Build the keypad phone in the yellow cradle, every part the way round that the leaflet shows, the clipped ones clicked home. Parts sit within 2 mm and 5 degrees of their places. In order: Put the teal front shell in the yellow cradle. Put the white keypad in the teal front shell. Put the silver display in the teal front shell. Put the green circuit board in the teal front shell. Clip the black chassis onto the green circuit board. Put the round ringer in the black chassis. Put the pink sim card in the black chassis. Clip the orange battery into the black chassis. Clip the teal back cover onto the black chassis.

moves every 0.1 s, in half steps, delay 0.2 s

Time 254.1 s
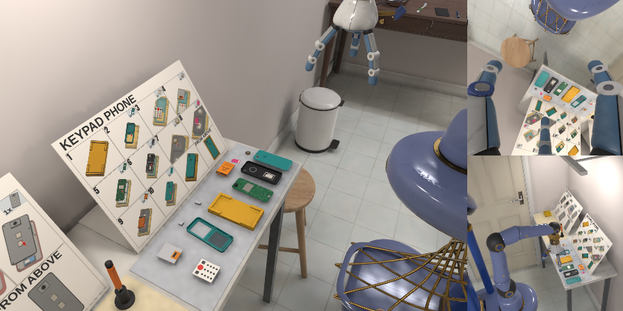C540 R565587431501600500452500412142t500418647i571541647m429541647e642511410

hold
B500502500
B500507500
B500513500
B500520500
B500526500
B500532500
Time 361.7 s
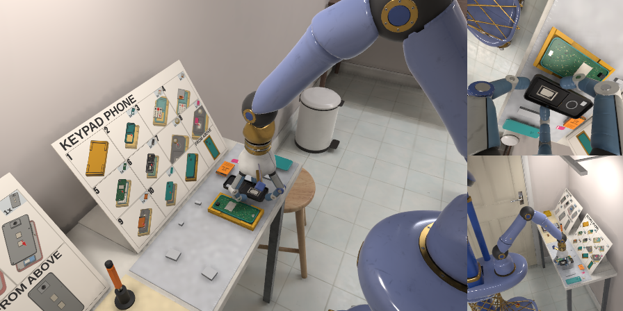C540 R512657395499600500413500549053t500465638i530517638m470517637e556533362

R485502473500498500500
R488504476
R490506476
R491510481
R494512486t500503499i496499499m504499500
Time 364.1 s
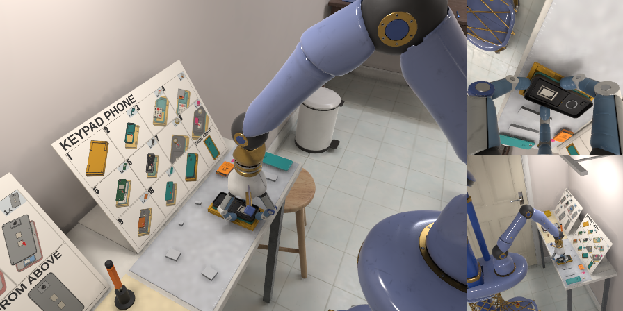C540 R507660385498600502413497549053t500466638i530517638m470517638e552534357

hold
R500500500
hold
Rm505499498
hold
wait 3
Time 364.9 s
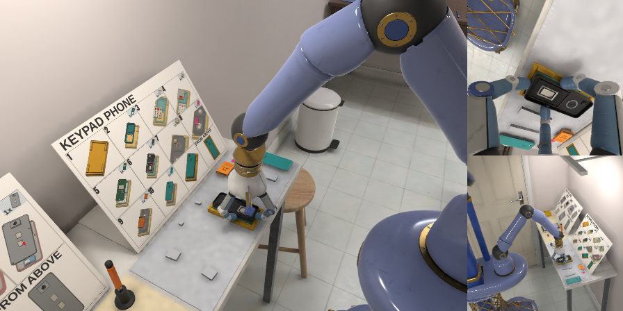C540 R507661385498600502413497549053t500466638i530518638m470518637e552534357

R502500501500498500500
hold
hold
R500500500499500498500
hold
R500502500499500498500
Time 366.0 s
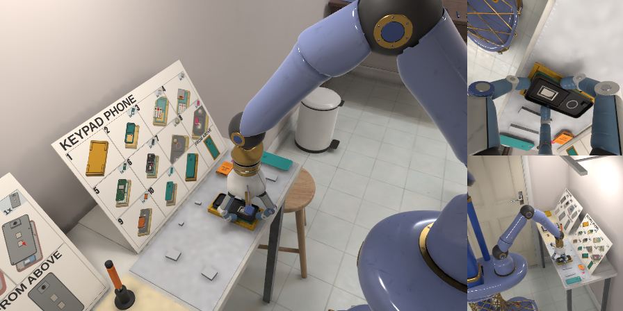C540 R507661385501600500412500548053t500466638i531518638m470518637e551535357

R502500501
R502502501498502499500
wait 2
R500500500i496499499m503498499
R500498500t500501500i499500500m501499500
R500496500t500499501i500500501m500500501
R500492500t500499501i501501502m499501502
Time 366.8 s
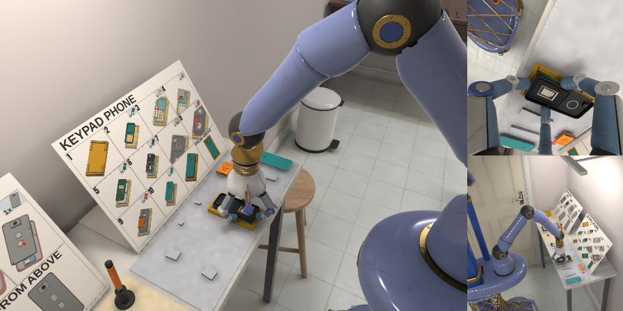C540 R507661385501600500413501548053t500466638i531518638m470518637e551535358

R500490500t500499502i501501503m499501503
R499490502
R499490502
R500490500t500498501i500500499m499500500
R501490498
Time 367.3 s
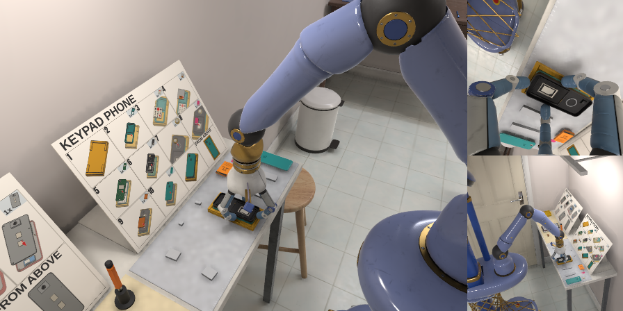C540 R507659385501600500413501548057t500464640i533519641m468519640e552534357

R501492498t500498500i501500499
Rm499500500
R500498500
Rt500499500
hold
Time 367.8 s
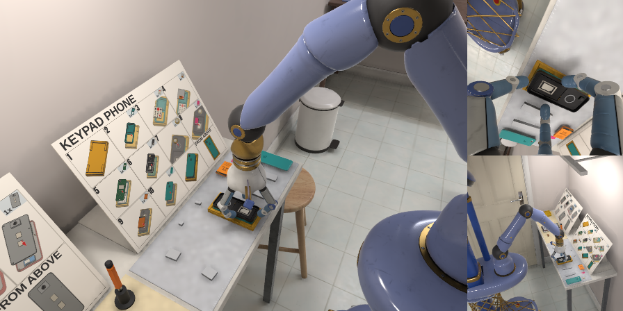C540 R507657385501600500413501548060t500462640i533519640m467519640e553533357

hold
R499500502t500504496i495497494m504498494
R497500503t500511492i490495492m509495492
R497500503t500511493i490495494m510494494
R497500503i491495497m509495497
R495500503t500503499i491495499m509495499
R495498503t500502500i489494500m511494500
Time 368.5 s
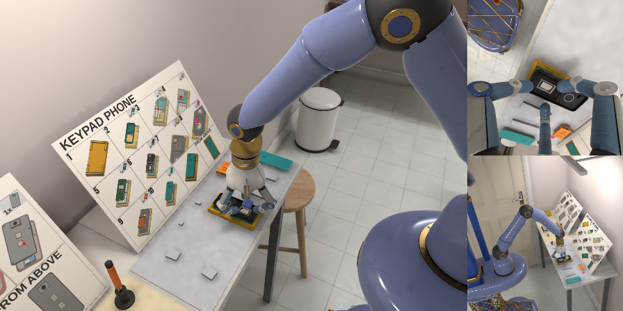C540 R506657386501600500413501548037t500473633i523513633m477513633e553534357

R493498502t500503500i490494500m510494500
R493500502t500504500i496497500m505497500
R493500504t500505500i497498500m503498500
R494500505499498502500t500509500m502499500
R494502505t500502499i497499498m503498498
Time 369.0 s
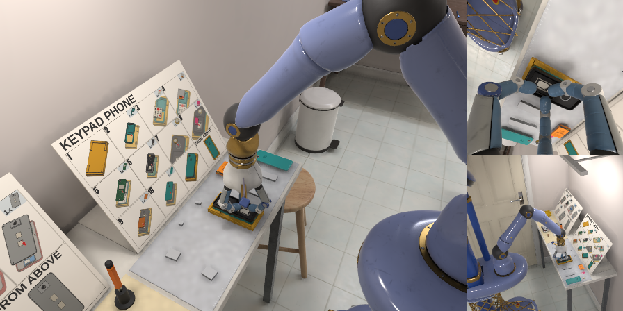C540 R505657386501600500413501548017t500478633i512507633m488507633e552535358

R495502503t500505496i491495494m509495494
R495502503t500504500i499500500m500500499
R495502503i502501502m498501502
R495504503t500503502
R497504503t500502498i497498498m503498498
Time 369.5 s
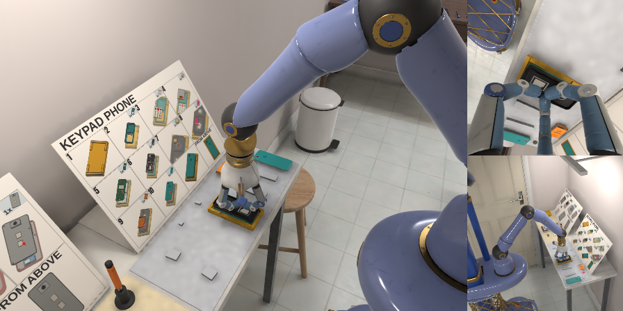C540 R503657387500600499412501548007t500486632i508505631m491505631e551536359

R498504501t500502500i501500500m499501500
hold
R500502500
hold
hold
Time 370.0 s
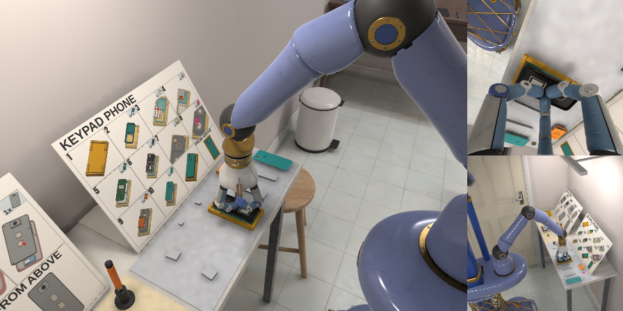C540 R502658388500600499412501548007t500488632i510505632m490506632e550536359

hold
R500500500
R500504500
R500506500
R500508500
R500506500
R500504500
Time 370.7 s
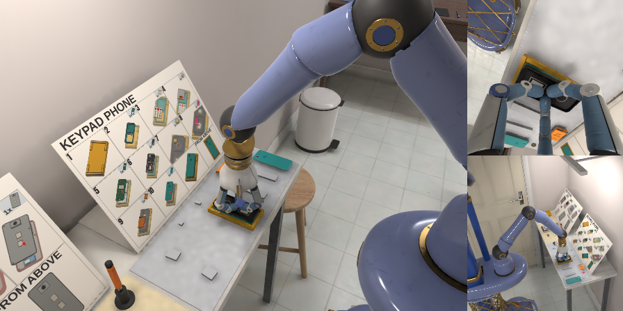C540 R503660388500600499412501548008t500488632i510506632m490506632e550537359

R500504500
hold
R500504500
hold
R500506500i500501501m500500501
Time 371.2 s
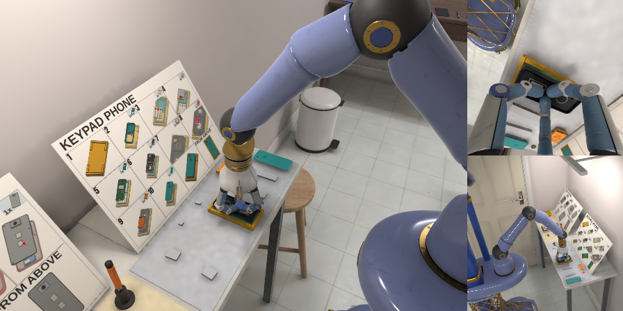C540 R502661388500600499412500548007t500488632i510506632m490506632e549538359

R500506500
R500508500500500500500
Rm499500502
R501510498i501501501
hold
R501512498m498501502
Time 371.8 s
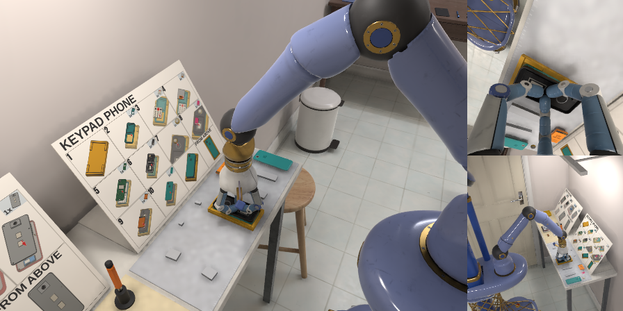C540 R502661388499600500412499548006t500488633i510505632m491505632e549538359

R502514499i501502502
R502516499m498502503
hold
R502518499i502502502
Rm497502504
R502520499
Ri502502503
R500500500500500500500
R500500500498500499500m496503505
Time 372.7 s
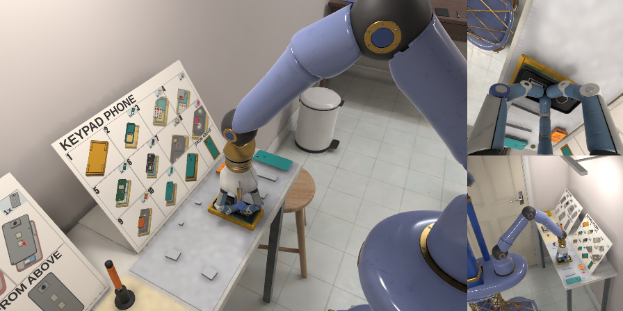C540 R502661388499600500412499548006t500488633i510505632m491505631e549538359

hold
R500504500
Rm497501502
hold
R500504500499500498500i501501500
R501498498i501500500
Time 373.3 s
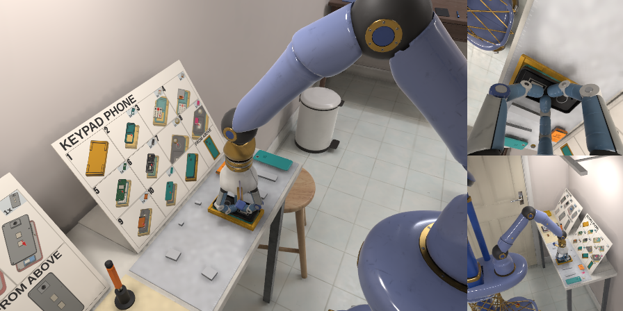C540 R502660388499600500412499548008t500488633i510507634m490506634e550537359

R500492500t500497500i504502500m495502501
R501486502t500491500i508504499m490505500
R501482504t500490500i508504499m492504498
R500484506499502498500m496503498
R502488507i502501500
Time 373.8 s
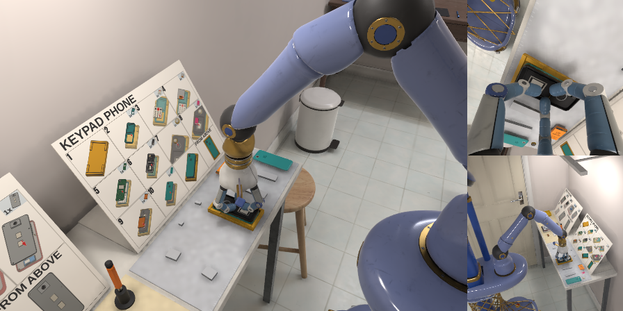C540 R502658388500600499412500548024t500481633i517510633m482510634e551536359

R501494504
hold
hold
hold
hold
hold
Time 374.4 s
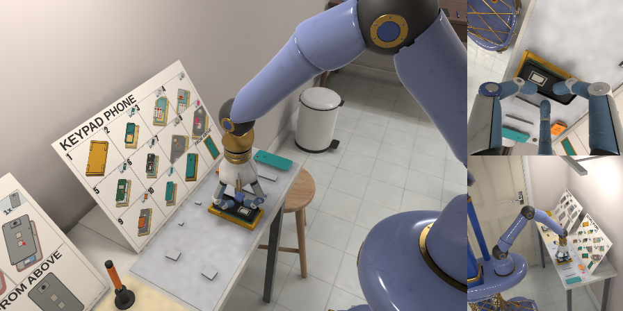C540 R502656389501600499413501548028t500478633i519511633m481511633e551536359

hold
R503498520500490500500t500503500i498499500m502498500
R503494540500480500500t500503499i497498498m503498498
R503494553500474500500t500502500i498499500m502499500
R504494556501472502500t500502499i497498499m502499499
R508496559499470502500t500500501i500500501m500500501
R511498562500468500500
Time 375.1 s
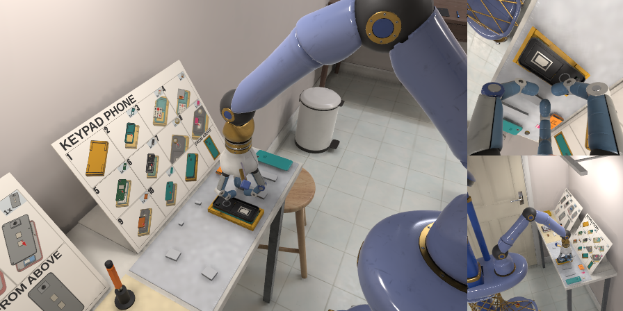C540 R503655399500600499405501532022t500481632i516510632m483510632e553537366

R510500565502466501500
R510498565502464501500
R511500568500464500500
R512502570500466500500
R511502570500466500500
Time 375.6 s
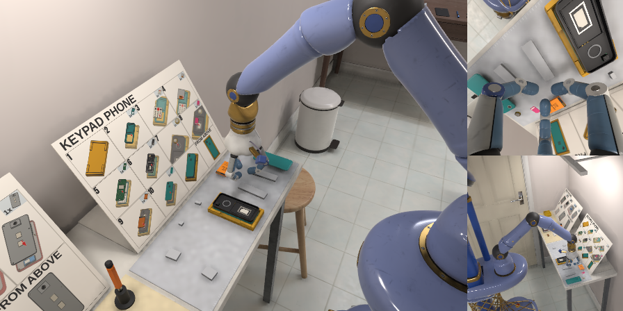C540 R506655417501600499400501499023t500480633i516510633m483510633e556541378

R509504569499464502500
R509508567501466502500
R510510564502468501500
R508514559502470501500
R507518552500472500500
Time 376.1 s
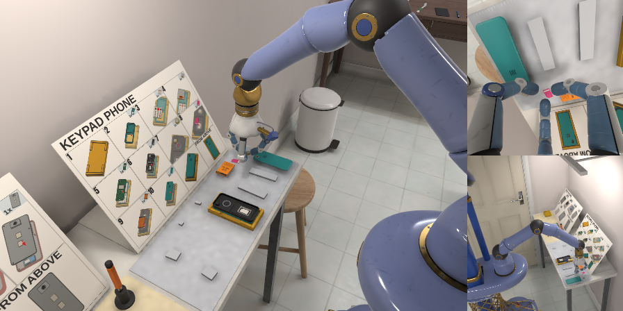C540 R509656434500600499405500470023t500480633i516510633m483510633e558547387

R506522543499474502500
R504524530501478502500
R503516518502488501500
hold
R500500500
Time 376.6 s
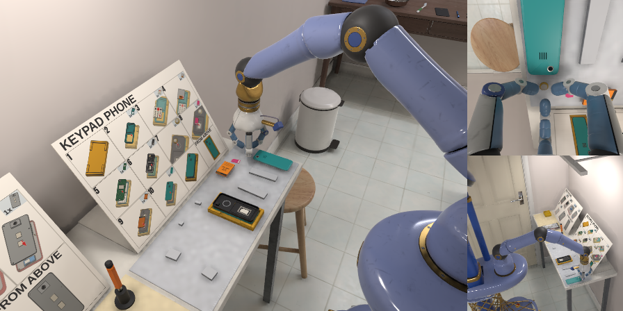C540 R511662446500600499415500448023t500480633i516510633m483510633e560557397

hold
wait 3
R500502500
R500504500
R500506500500498500500
R501508498
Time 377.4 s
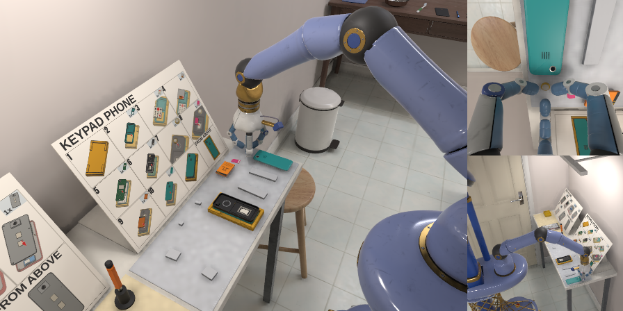C540 R511662446500600499415500448023t500480633i516510633m483510633e560557397

R501510498
R500508500
R500506500
R500504500
hold
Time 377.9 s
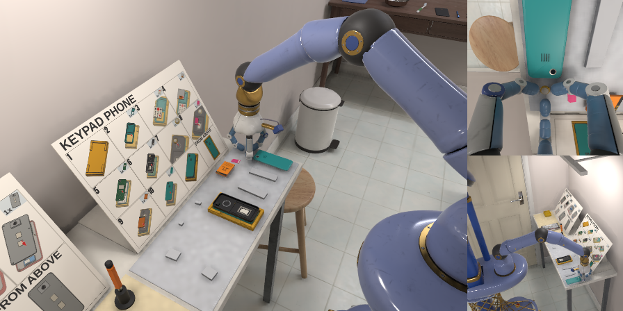C540 R511664446500600499415500447023t500480633i516510633m483510633e559558398

R500502500
hold
R500502500
R500502500
R500502500
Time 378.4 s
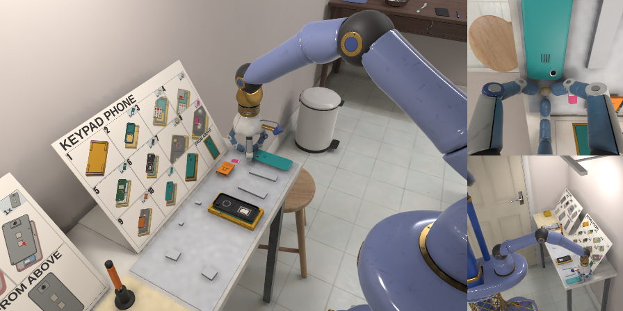C540 R511665445500600499415500447023t500480633i516510633m483510633e559559398

R500502500
R500502500
hold
R500502500
hold
R500500500
Rt500500499
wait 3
Rt500500501
Rm501500500
Rt500505501i496497500m504497500
Rt500505500
Rt500505500i495497500m504497500
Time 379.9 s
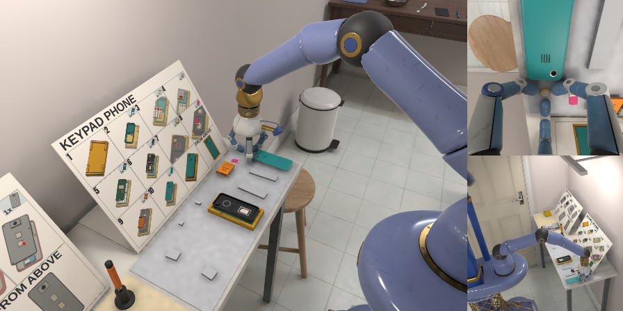C540 R511666446500600499415500447022t500481633i516510633m484510633e559559398

Rt500504500i495498500m505498500
R500502500t500504500i495498500m505498500
Rt500500499i499499499m501500499
Rt500502497i496498496m504498496
Ri495497496m505497496
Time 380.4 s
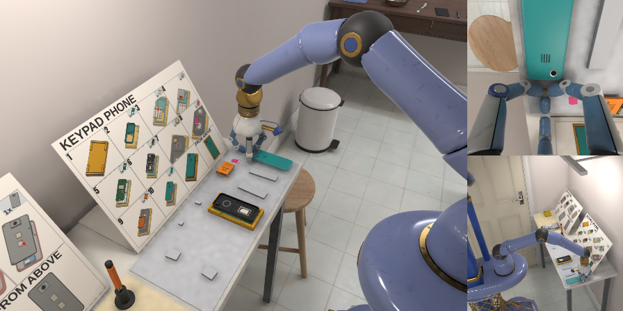C540 R511666446500600499415500447011t500487633i512507634m488507634e559559398

R501500498
Rm504498498
R500502500
hold
hold
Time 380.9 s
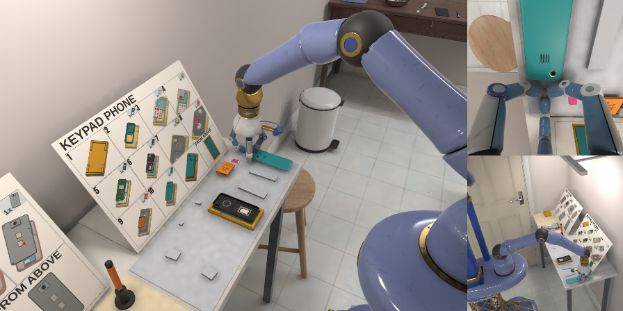C540 R511666445500600499415500447010t500486632i511506632m488506632e559559398

R500490500
R501480498
R498474493
R495474488
R495478482
R494482477
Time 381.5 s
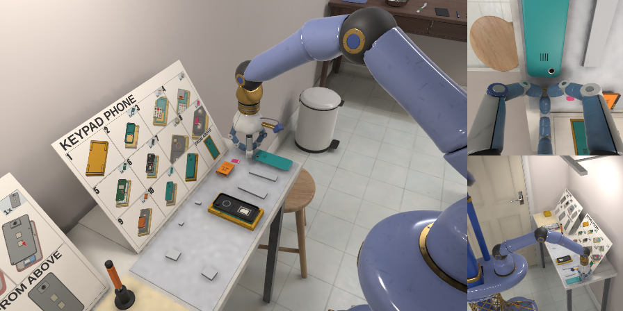C540 R510662444500600500415500447010t500486632i511506632m488506632e560556396

R492484471
R491486468
R491488466
R489488466
R490490464498500499500
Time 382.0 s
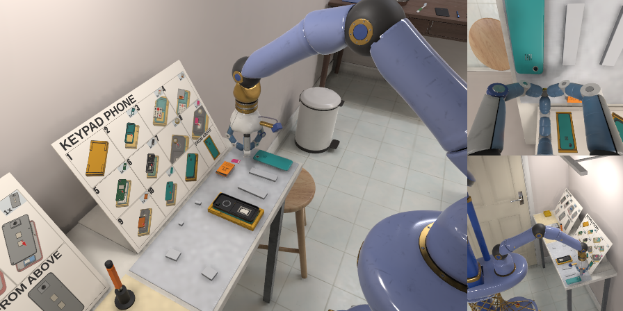C540 R508657437500600500415500447010t500486632i511506632m488506632e560550391

R491492462
R489494461
R490494464
R490494464
R489496461
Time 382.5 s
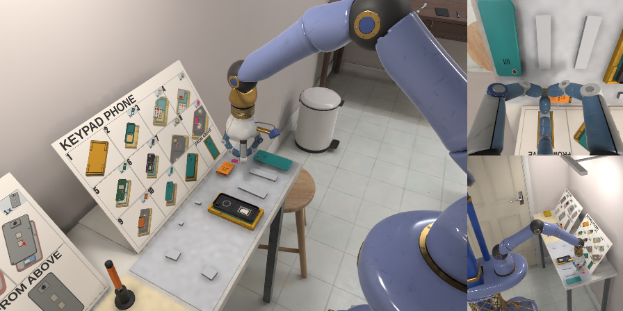C540 R505655427500600499415500447010t500486632i511506632m488506632e558546386

R489496459
R489496459
R491498460
R489498461
R488498463t500502499m504497497
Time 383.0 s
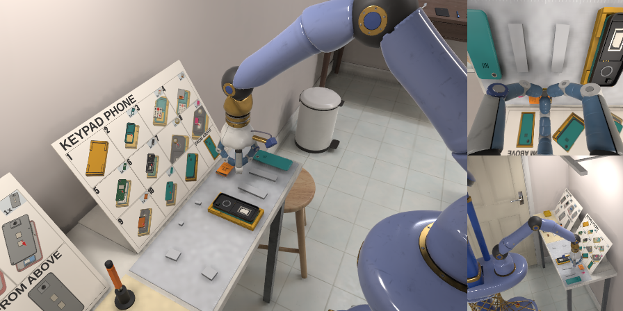C540 R502654416500600499415500447010t500486632i511506632m488506632e557542381

R490500464
R491502462
R491500462500502500500
R491500462
R490500464
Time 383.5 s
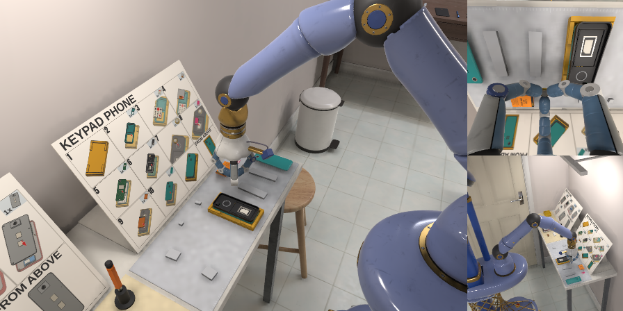C540 R499654405500600499415500447010t500486632i511506632m488506632e555540376

R491502468
R492504471
R492504472
R492504472
R493506475
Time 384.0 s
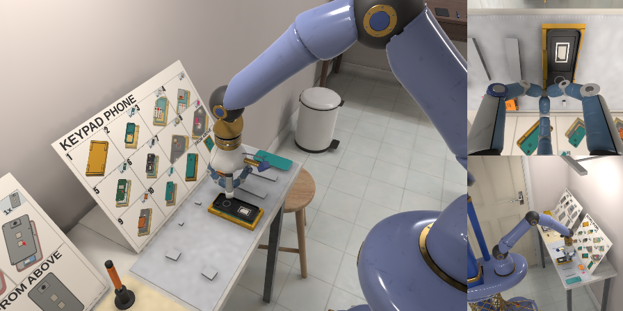C540 R497655396501600499415500448010t500486632i511506632m488506632e553539372

R494510479
hold
R499502496
hold
hold
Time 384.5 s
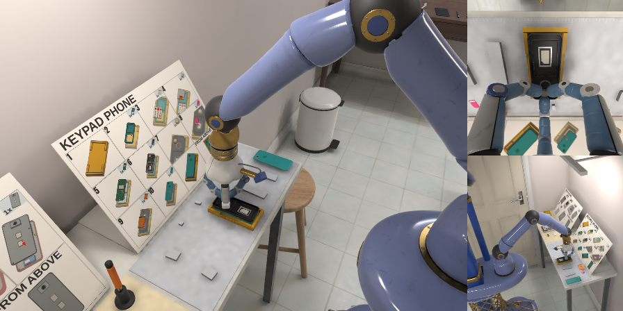C540 R495656391501600499415500448010t500486632i511506632m488506632e552540370

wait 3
R500502500
R502504501
R502506501
R502508501i497497497
R500508500
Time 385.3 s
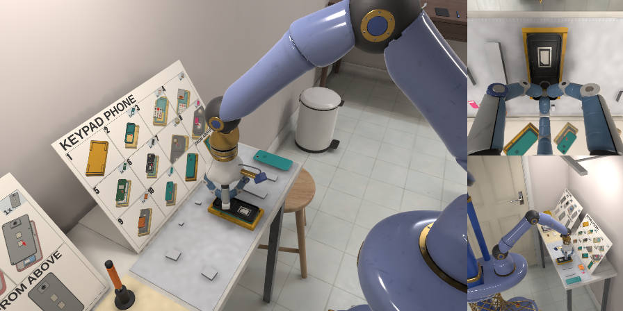C540 R495657391500600499415500448010t500486632i511506632m488506632e552540370

R500508500
hold
R500502500
R500502500
R500502500
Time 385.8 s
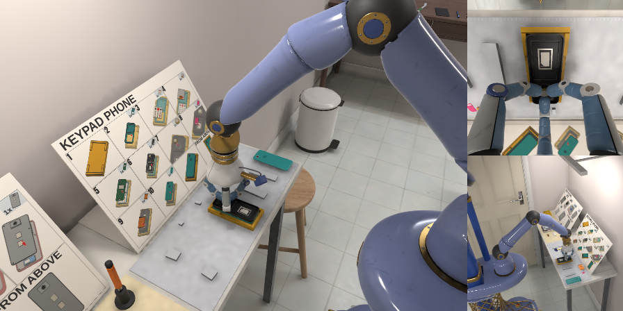C540 R495659391501600499415500448010t500486632i511505632m488506632e551541370

R500502500
R500502500
R500502500
R500502500
R500502500
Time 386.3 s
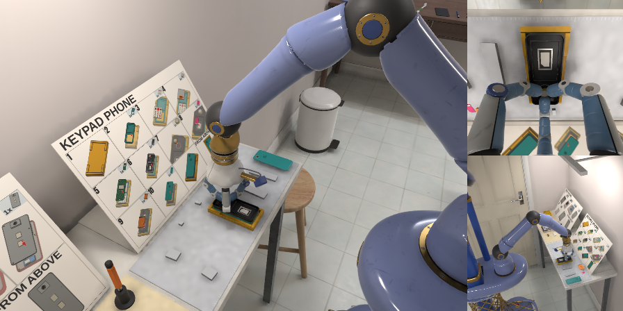C540 R495660391501600499415500448010t500486632i511505632m488506632e551541370

R500502500
R500502500
R500502500
R500502500
hold
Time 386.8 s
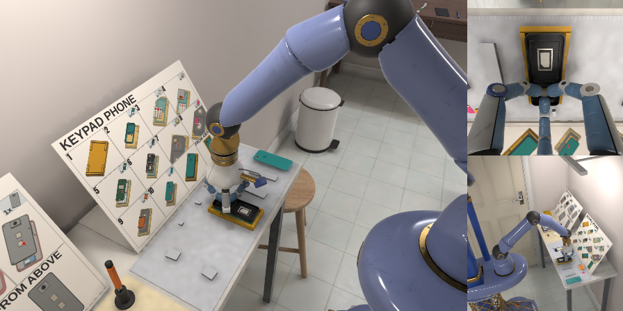C540 R495660391501600499415500448010t500486632i511505632m488506632e550542371

R500502500
hold
R500500500
hold
hold
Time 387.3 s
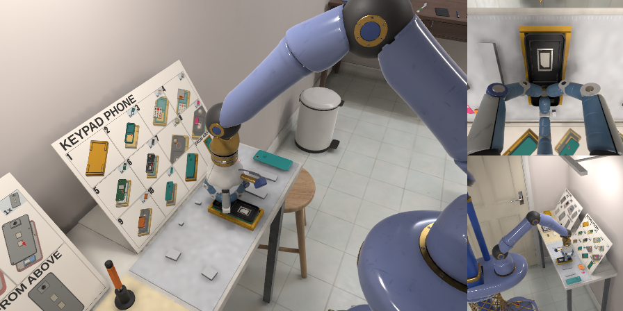C540 R495660391501600499415500448010t500486632i511505632m488506632e550542371

hold
Rm503497498
hold
hold
hold
R501500498
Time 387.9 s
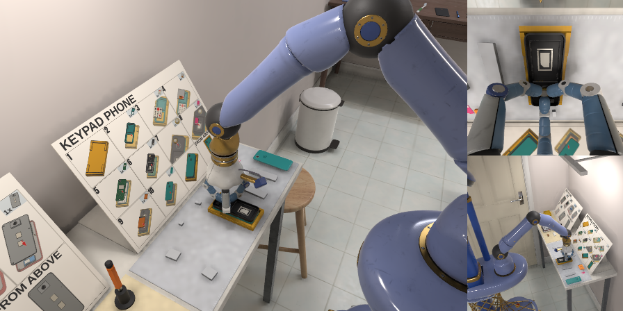C540 R495660391501600499415500448010t500486632i511505632m488506632e550542371

hold
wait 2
Rt500502499i498499499m502499499
Rt500500499i499500500m501500500
R500496500t500499500i501500500m499500500
R502494501t500498500i502501500m498501500
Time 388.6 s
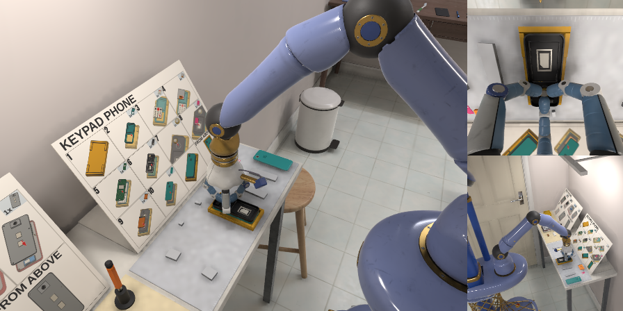C540 R495660391501600499415500448010t500486632i511505632m488505632e550542370

R502492501t500497501i503502500m497501500
R500492500t500498500i503503500m497502500
R498490499m498502500
R500490500
R500490500
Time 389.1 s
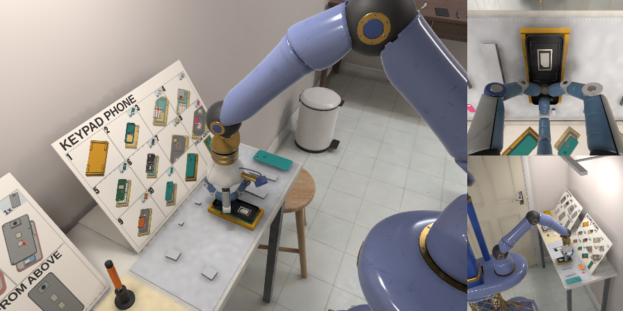C540 R495659391500600499415500448017t500483632i514507632m485507632e551541370

R500492500m500501500
hold
hold
hold
hold
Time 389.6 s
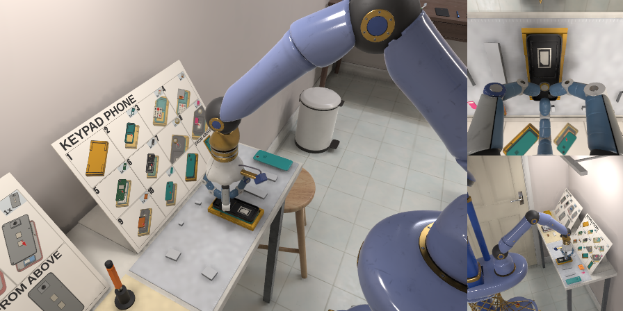C540 R495657391500600499415500448018t500483632i515508632m485509632e552540370

hold
R500502500t500505500i496498500m504498500
R500504500
R500506500m504498500
R500506500t500504500i496498500m504498500
R500506500t500504500i496498500m504498500
R500506500500498500500t500504500i496498500m504497500
Rt500504500i496498500m504497500
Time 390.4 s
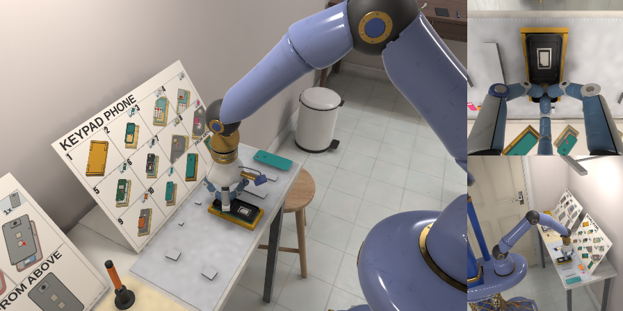C540 R495658391500600499415500448008t500488632i511506632m489506632e551541370

Rt500504500i496498500m504497500
Rt500501500i499499500m501499499
Rt500503498i496498497m504498497
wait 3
R500502500
hold
R500502500
